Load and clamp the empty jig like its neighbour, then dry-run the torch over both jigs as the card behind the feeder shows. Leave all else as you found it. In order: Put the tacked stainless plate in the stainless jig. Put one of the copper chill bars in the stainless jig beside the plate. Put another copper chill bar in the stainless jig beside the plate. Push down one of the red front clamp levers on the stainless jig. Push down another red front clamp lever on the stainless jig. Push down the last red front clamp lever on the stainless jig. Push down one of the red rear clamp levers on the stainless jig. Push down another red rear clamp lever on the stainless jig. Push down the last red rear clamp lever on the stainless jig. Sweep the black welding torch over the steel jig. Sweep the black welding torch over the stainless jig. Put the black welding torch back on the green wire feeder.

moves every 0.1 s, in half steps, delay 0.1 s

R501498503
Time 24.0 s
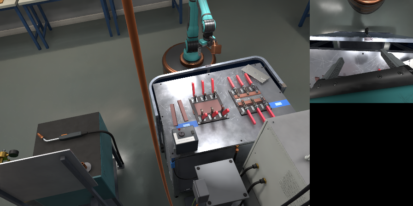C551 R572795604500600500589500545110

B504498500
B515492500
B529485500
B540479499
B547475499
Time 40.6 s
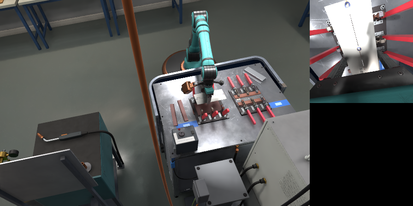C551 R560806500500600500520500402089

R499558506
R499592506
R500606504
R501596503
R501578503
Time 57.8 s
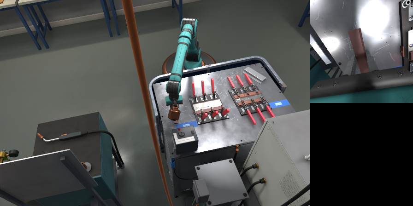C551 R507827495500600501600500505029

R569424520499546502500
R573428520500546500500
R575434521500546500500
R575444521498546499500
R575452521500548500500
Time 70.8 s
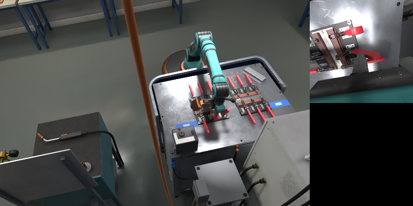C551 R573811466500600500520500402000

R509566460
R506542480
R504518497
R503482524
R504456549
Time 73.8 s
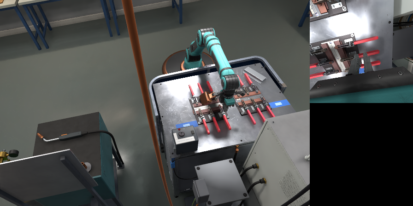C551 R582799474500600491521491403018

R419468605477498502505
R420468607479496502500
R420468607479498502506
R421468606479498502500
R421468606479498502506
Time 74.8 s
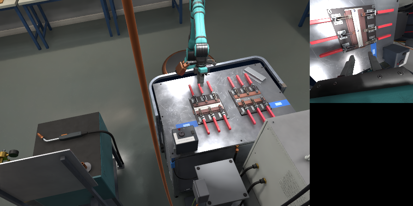C551 R549787516499592461525462411040

R421468606479498502506
R420468607479498502500
R420468607479498502505
R420468607479498502500
R420468607479498502506
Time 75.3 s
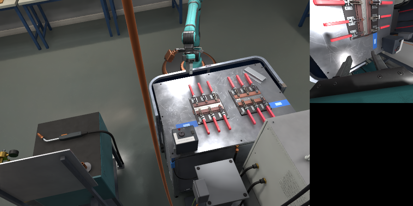C551 R532780539499584446527448419057

R420468607479498502500
R421468606479498502505
R423470602479498502500
R428470596481500502500
R443476576486500502500
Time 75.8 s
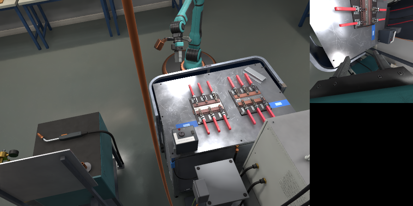C551 R514774563499573432529435430068

R462482552490500502500
R479492527
R491494513497500501500
hold
hold
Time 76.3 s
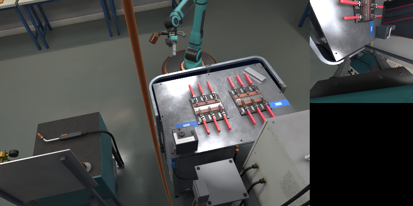C551 R507771572499569428530431434068

hold
hold
hold
R499500502
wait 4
B500497500
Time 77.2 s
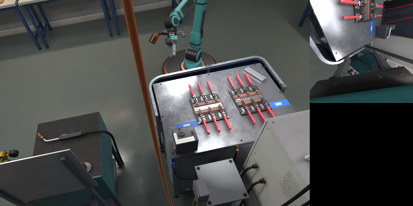C551 R507771572499569428530431434068

B499491500
B498483500
B496476500
B496469500
B495462500
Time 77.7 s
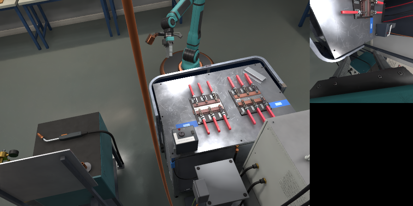C551 R499771570498569428530431434068

B494456500
B493450500
B493445500
B493440500
B492436500
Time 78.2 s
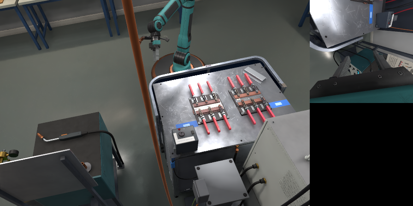C551 R475771561498569428530431434068

B491433500
B491431500
B491429501
B490427501
B490427500
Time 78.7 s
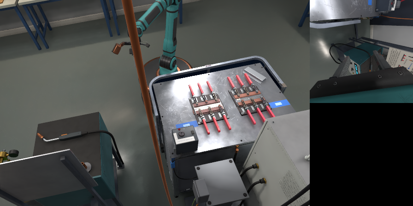C551 R440771548499569428530431434068

B491427500
B491429500
B491430500
B491433500
B491437500
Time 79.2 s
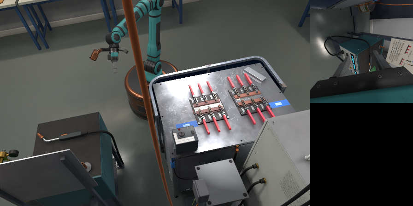C551 R404771535499569428530431434068

B492441500
B493445500
B494450500
B494456500
B495463500
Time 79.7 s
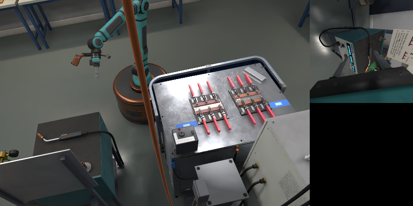C551 R376771525499569428530431434068

B496470500
B497476500
B498483500
B499491500
hold
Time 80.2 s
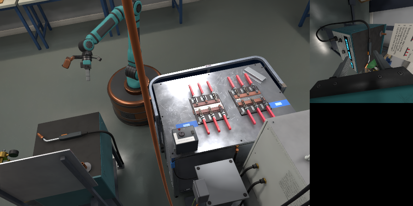C551 R363771521499569428530431434068

hold
hold
hold
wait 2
R493506478508500497500
R485516450517498493500
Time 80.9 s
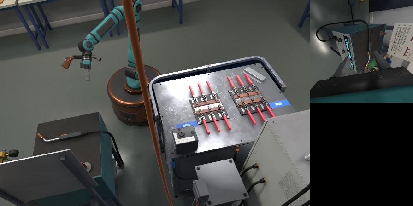C551 R363771521499569428530431434068

R475530417526498489500
R467538398531498487500
R466540388534498486500
R465540385537496485500
R466540386537496485500
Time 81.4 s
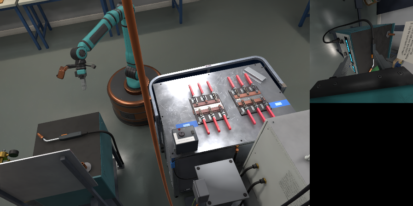C551 R358777504505581441526442423068

R466538386537496485500
R468538387537498485500
R466536386537498485500
R466538386537498485500
R466536386537496485500
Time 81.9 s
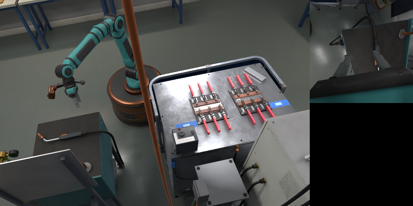C551 R350786479516593466522463410068

R467536389537496485500
R468534391537498485500
R470532397534498486500
R473528403531498487500
R477524418527498487500
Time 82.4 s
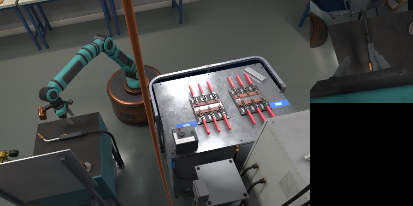C551 R342794455527596493521487403068

R483518437521498490500
R489510461513498493500
R496500482
hold
hold
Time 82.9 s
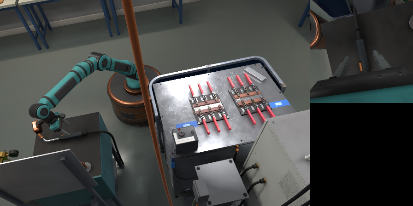C551 R338799441533594507522500402068

hold
R504502502501500498500
R517520506503502490500
R535544511505502482500
R550570517506502476500
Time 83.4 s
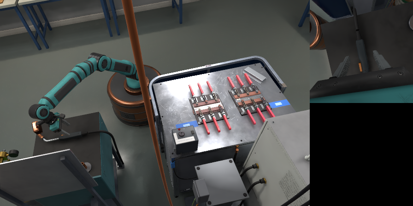C551 R339799441535593508522500402068

R556582518505502473500
R546578515504502479500
R533564510
R517548506
R509534505
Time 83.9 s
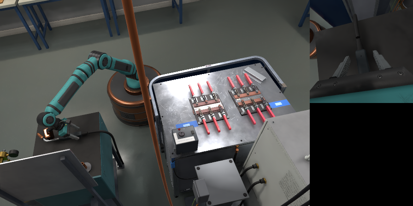C551 R349815444549586510521500402068

R505522503
R504516502502502496460
R505510503502502492460
R505506503503500490460
R505504503504500488463
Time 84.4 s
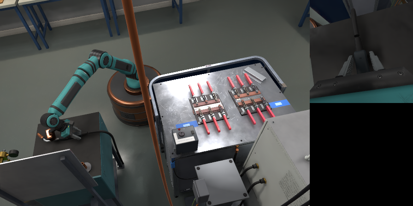C551 R349819444545589509521500402036

R505504503
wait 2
R508472506
R509444514502498488500
R517428529498488490500
R521428547489474495500
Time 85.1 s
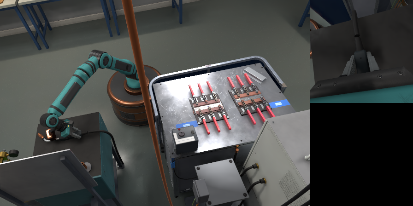C551 R350818444548587510521500402033

R525440560485464499500
R528456568483460498500
R527466570485458499500
R525472569483458498500
R521474565483458498500
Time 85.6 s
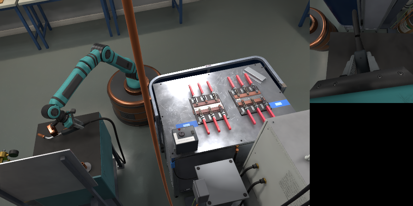C551 R355807456547587514545490411033

R518476561483458498500
R513478558488458498500
R507480556490456502500
R502482553492456503500
R498482548494454504500
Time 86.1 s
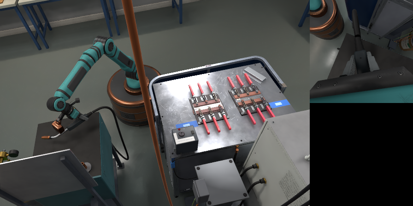C551 R359804469543588519571481432033

R493484544494454504500
R489484539494454504500
R484486535494456504500
R481482528493456505500
R476480521493454505500
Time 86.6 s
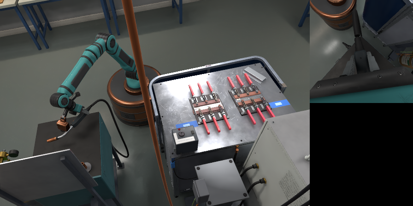C551 R358803477532591527590480461033

R472476515493454505500
R470478509495454504500
R470478505499454506500
R472478501501452507500
R473478500501452507500
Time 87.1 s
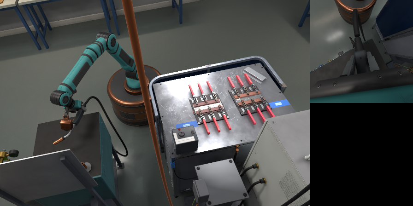C551 R352800480519593531598482494033

R473478500502452505500
R470476498502454505500
R469476495501454507500
R468476492501452507500
R469474491501452507500
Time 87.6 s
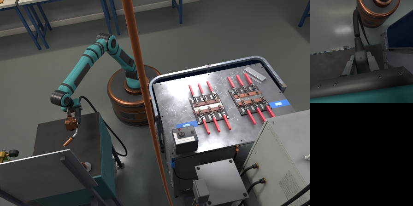C551 R346797480504593536595485528033

R468472488503452508500
R466472487502452510500
R467474485502454510500
R472476488501462507500
R478478491501472507500
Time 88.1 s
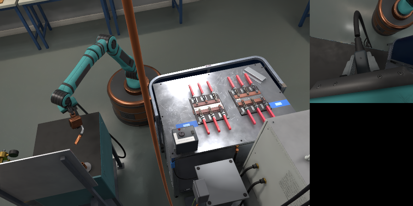C551 R339793477488593535580488559033

R487484495502482505500
hold
R499490502
R499490502500496504500
hold
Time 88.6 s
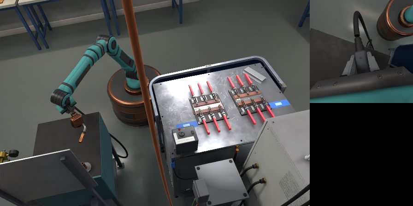C551 R336792475483593534573489568033

hold
B500501500
B500505499
B501511497
B502517496
